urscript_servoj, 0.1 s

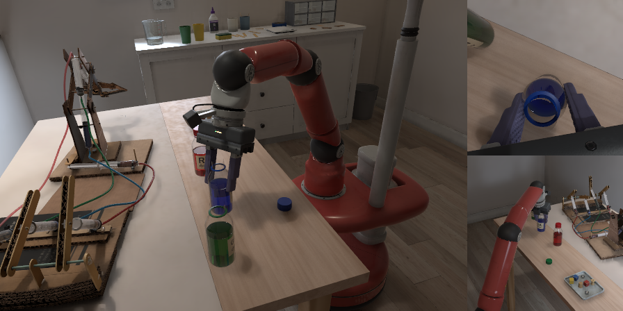R joints -27 25 17 60 -8 79 5, 537 357 72, 23 17 -96, 60 -80 0, 46. Torso joints 189. Camera 657 916 443, -23 -85 -48, -96 29 -5
servoj([-0.4659, 0.4324, 0.2907, 1.0484, -0.1422, 1.3805, 0.0814])
rq_move(148)
set_torso([0.189])

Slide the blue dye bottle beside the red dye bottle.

servoj([-0.4625, 0.4183, 0.2914, 1.0616, -0.1389, 1.3811, 0.0805])
rq_move(170)
